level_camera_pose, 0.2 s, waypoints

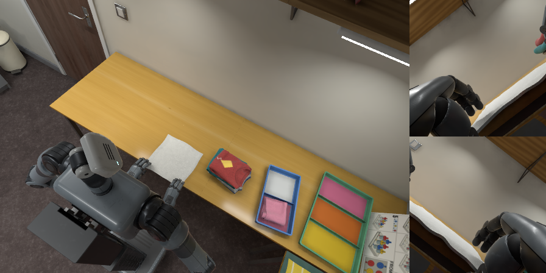R -17 1286 416, 33 63 70, 27 -78 57, 43, tips 17 17 124, 26 77 125, 6 77 125, -15 77 121. L -195 1287 518, 43 64 64, -35 77 -53, 44, tips 17 -16 124, 26 -76 125, 6 -77 125, -15 -77 121. Base. Camera 2115, 10 86 50, 99 -11 0
R496821354533563570527422557043t500500500i500500500m500500500r500500500 L451822379543564564465577447044t500500500i500500500m500500500r500500500 B500500500

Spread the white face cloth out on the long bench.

R497821356533562571527421556044i500499500 L452822382543562565465578448044t500500501r500501500
